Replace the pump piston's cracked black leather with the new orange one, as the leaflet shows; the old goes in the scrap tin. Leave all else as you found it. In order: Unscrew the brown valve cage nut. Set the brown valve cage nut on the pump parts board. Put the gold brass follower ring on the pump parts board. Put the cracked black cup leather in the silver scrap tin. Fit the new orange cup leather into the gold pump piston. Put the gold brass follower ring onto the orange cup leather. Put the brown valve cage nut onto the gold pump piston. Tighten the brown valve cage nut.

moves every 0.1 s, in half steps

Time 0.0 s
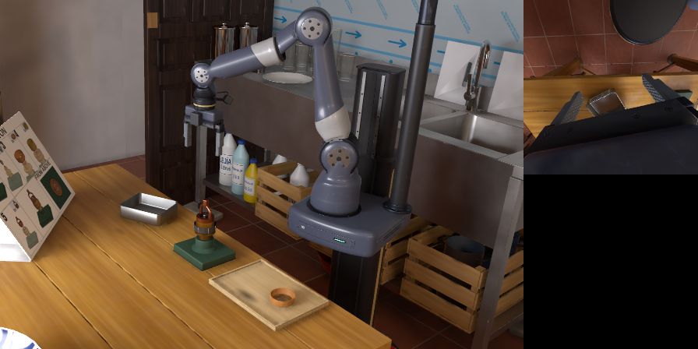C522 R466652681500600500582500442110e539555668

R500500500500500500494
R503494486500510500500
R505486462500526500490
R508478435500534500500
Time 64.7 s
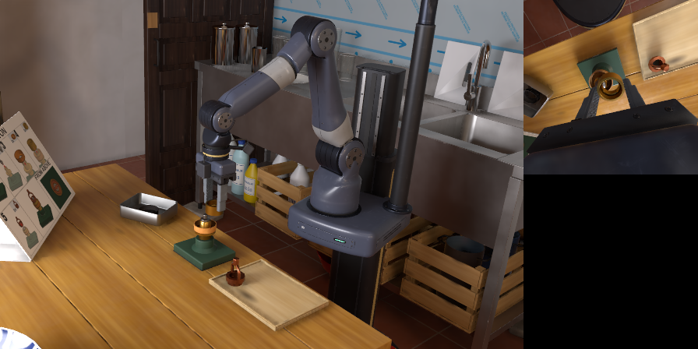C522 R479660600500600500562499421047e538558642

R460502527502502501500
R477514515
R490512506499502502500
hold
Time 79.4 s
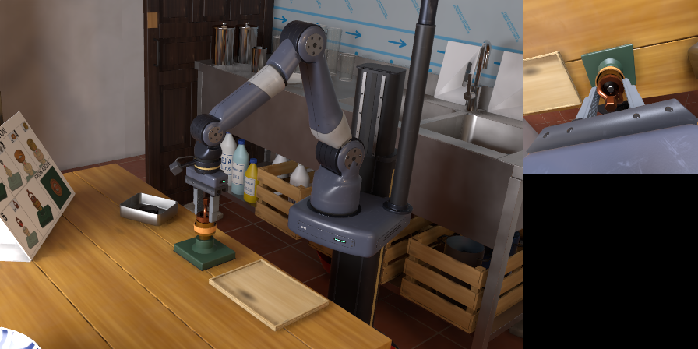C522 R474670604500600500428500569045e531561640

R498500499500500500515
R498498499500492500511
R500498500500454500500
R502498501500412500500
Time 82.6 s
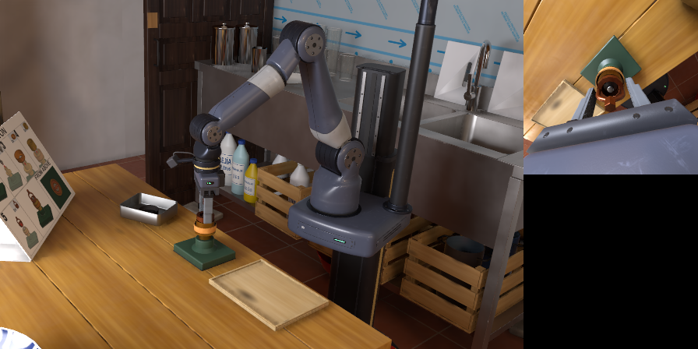C522 R474670604501600500473500596056e531561640

hold
R502500501500500500480
hold
hold
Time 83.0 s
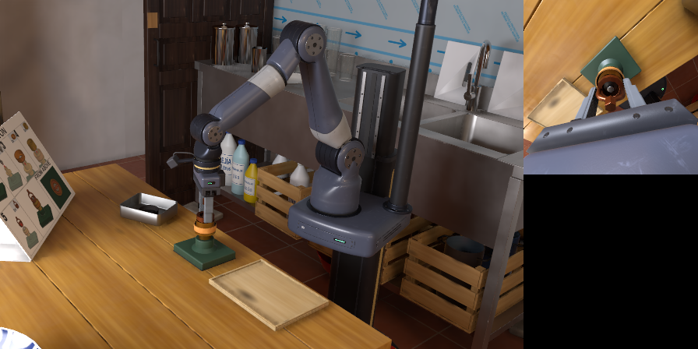C522 R474670603500600500471500596046e531561640

hold
R499498502500508500500
R499500502500546500500
R499500502500588500500
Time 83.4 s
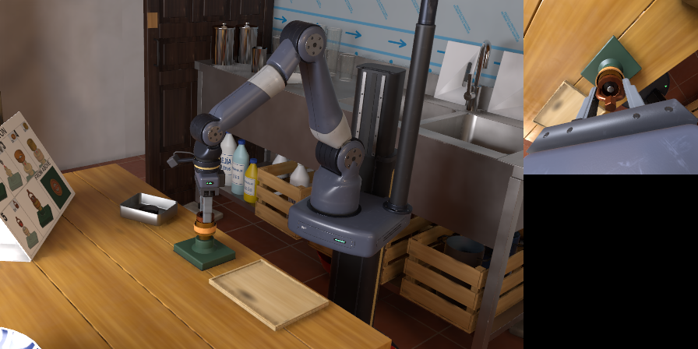C522 R474670603500600500485500599045e531561640

R499500502500606500500
R499500502500610500500
R499500502500610500500
R499500502500612500500
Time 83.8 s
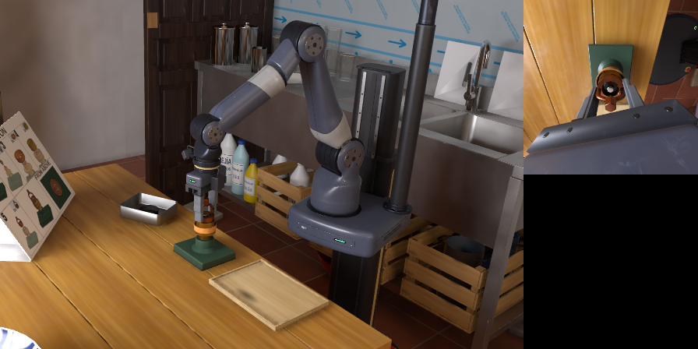C522 R474670603500600500561500579045e531561640

R501500503500610500500
R501500503500610500500
R501500503500610500500
R501500503500612500500
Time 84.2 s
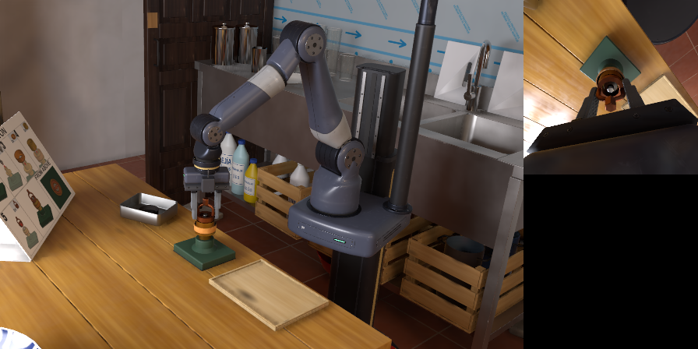C522 R474670603500600500598500519045e531561640

R501500503500610500500
R501500503500612500500
R501500503501612498500
R501500503501612498500
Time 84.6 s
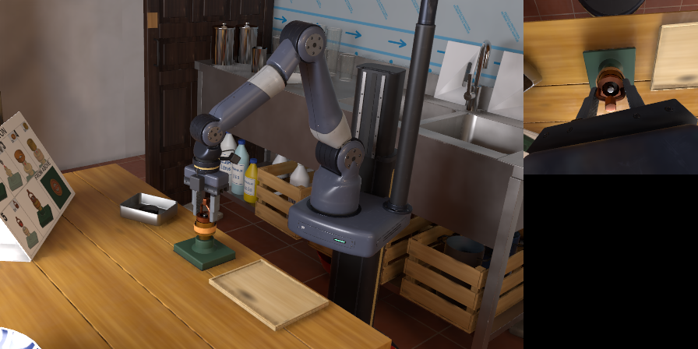C522 R474670603500600500574500433045e531561640

R501500503500610500500
R503500504500610500500
R504500502500610500500
R502500501500610500500
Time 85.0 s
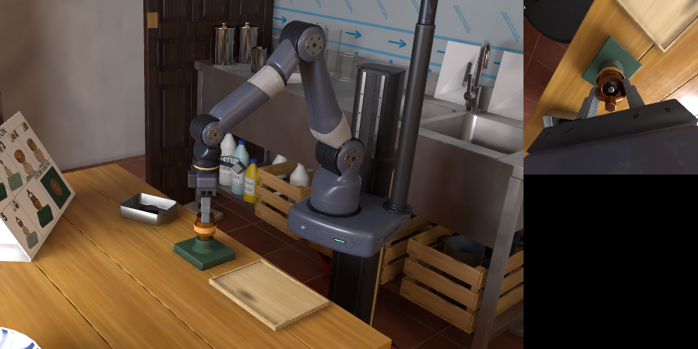C522 R474670603500600500512500401045e531561640

R502500501500610500500
R502500501500610500500
R502500501500610500500
R502500501500610500500
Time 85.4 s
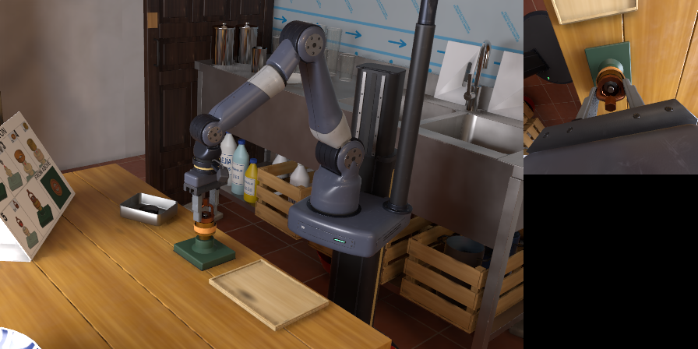C522 R474670604500600500435500424045e531561640

R502500501500610500500
R502500501500610500500
R502500501500610500500
R502500501500610500500
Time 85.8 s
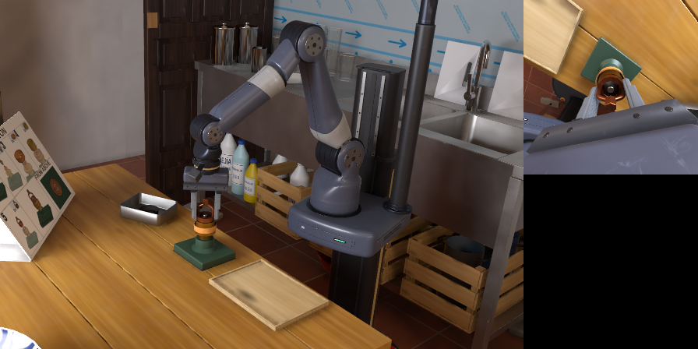C522 R474670604500600500400500496045e531561640

R502500501500610500500
R500500500500604500500
R500500500500566500500
hold
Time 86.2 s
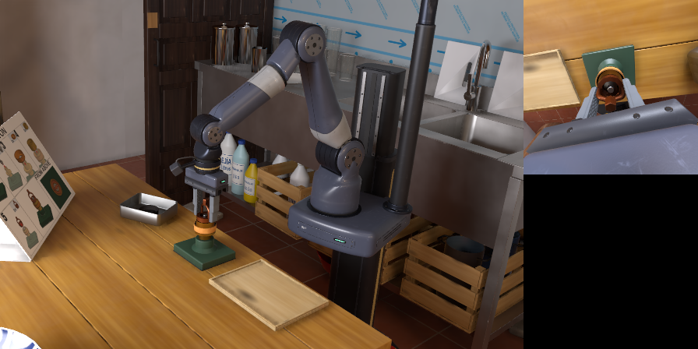C522 R474670604500600500427500568045e531561640

hold
hold
R500498500500500500514
R500498500500500500511
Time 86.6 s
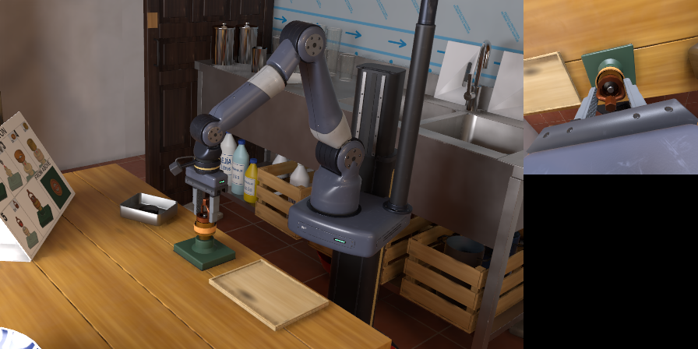C522 R474670603500600500428500569053e531561640

hold
hold
R501500503500476500500
R501500503500432500500
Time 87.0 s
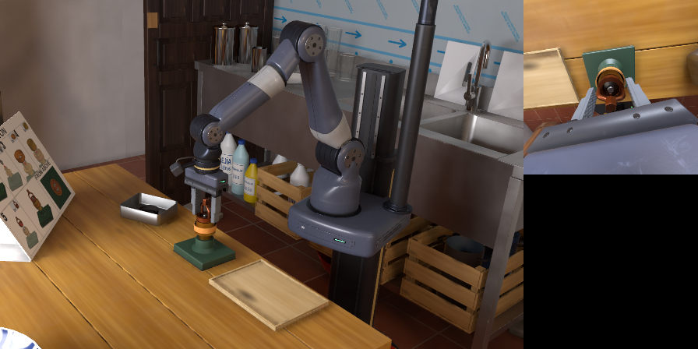C522 R474670604500600500419500559056e531561640

R502500501500400500500
R500498500498390499500
R500498500498390499500
R499500502500392500500
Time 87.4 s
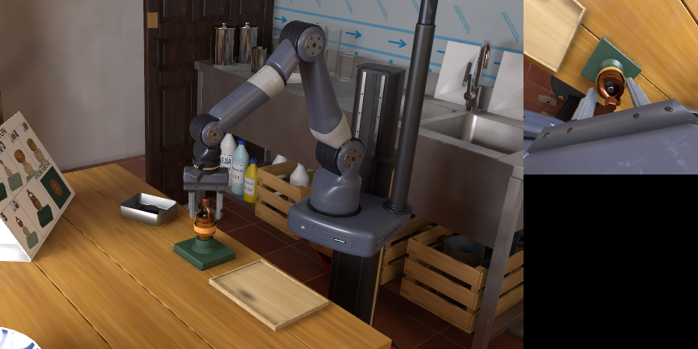C522 R474670603500600500400500492056e531561640

R502500501500390500500
R502500501500390500500
R502498501500390500500
R499498502500388500500
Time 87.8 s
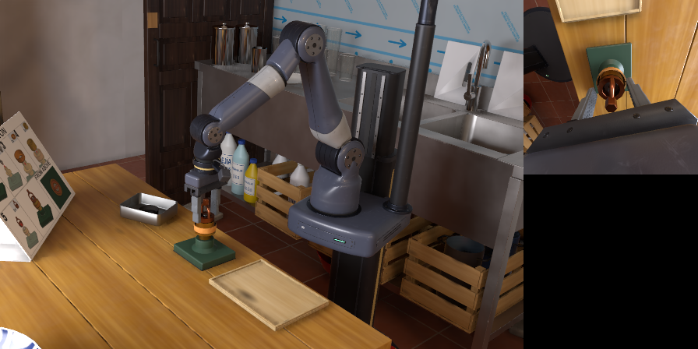C522 R474670603500600500446500416056e531561640

R499498502498390499500
R499500502498390499500
R502500501500390500500
R502500501500390500500
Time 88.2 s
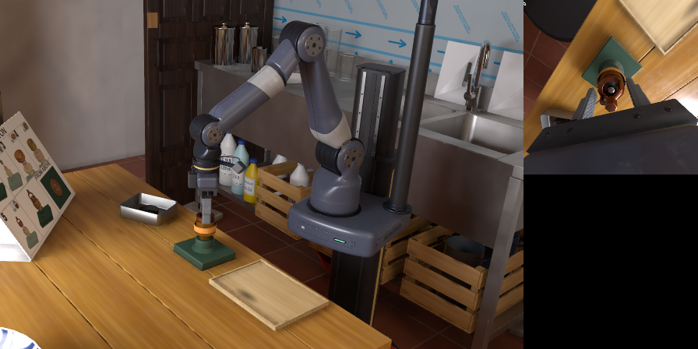C522 R474670604500600500526500403056e531561640

R502498501500390500500
R499498502500390500500
R500500500500390500500
R500500500500390500500
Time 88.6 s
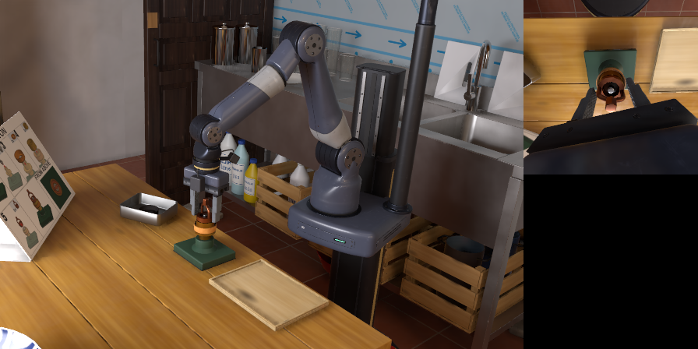C522 R474670603500600500588500453056e531561640

R502500501498390499500
R501498503498390499500
R499498502499390502500
R500498500499390502500
